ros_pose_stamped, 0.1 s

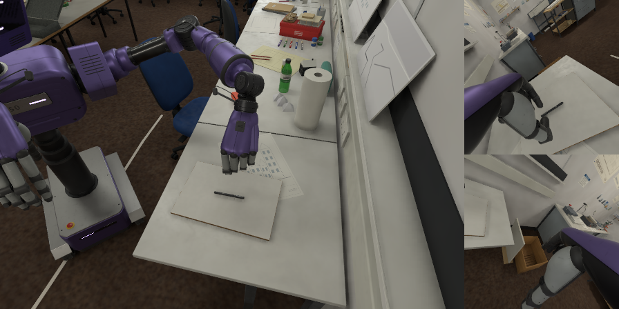R 660 52 320, 0 0 -100, 100 0 0, 168, tips 26 -18 216, 37 182 218, 7 183 219, -22 184 213, -49 181 180. L 825 673 144, -3 0 -100, -71 70 2, 18, tips 28 -49 197, 30 -109 197, 11 -76 129, -17 -70 115, -37 -68 104. Camera 1433 298 977, -58 36 -73, 53 85 0
right_pose: {position: {x: 0.6603, y: 0.0523, z: 0.3201}, orientation: {x: 0.708, y: 0.707, z: 0.002, w: 0.001}}
right_gripper: {position: 0.1680}
right_thumb: {thumb_x: 0.0262, thumb_y: -0.0184, thumb_z: 0.2162}
right_index: {index_x: 0.0369, index_y: 0.1823, index_z: 0.2183}
right_middle: {middle_x: 0.0069, middle_y: 0.1831, middle_z: 0.2193}
right_ring: {ring_x: -0.0219, ring_y: 0.1838, ring_z: 0.2128}
right_little: {little_x: -0.0491, little_y: 0.1807, little_z: 0.1800}
left_pose: {position: {x: 0.8253, y: 0.6734, z: 0.1443}, orientation: {x: 0.384, y: -0.923, z: -0.004, w: 0.014}}
left_gripper: {position: 0.0176}
left_thumb: {thumb_x: 0.0284, thumb_y: -0.0485, thumb_z: 0.1975}
left_index: {index_x: 0.0301, index_y: -0.1088, index_z: 0.1974}
left_middle: {middle_x: 0.0109, middle_y: -0.0757, middle_z: 0.1286}
left_ring: {ring_x: -0.0173, ring_y: -0.0702, ring_z: 0.1150}
left_little: {little_x: -0.0373, little_y: -0.0684, little_z: 0.1036}

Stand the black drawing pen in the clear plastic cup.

right_pose: {position: {x: 0.6604, y: 0.0525, z: 0.3202}, orientation: {x: 0.707, y: 0.707, z: 0.000, w: 0.000}}
left_pose: {position: {x: 0.8606, y: 0.6672, z: 0.1117}, orientation: {x: 0.380, y: -0.925, z: 0.002, w: 0.000}}
left_gripper: {position: 0.0120}
left_thumb: {thumb_x: 0.0289, thumb_y: -0.0548, thumb_z: 0.1959}
left_index: {index_x: 0.0297, index_y: -0.1099, index_z: 0.1982}
left_middle: {middle_x: 0.0109, middle_y: -0.0758, middle_z: 0.1307}
left_ring: {ring_x: -0.0173, ring_y: -0.0702, ring_z: 0.1160}
left_little: {little_x: -0.0365, little_y: -0.0684, little_z: 0.1042}
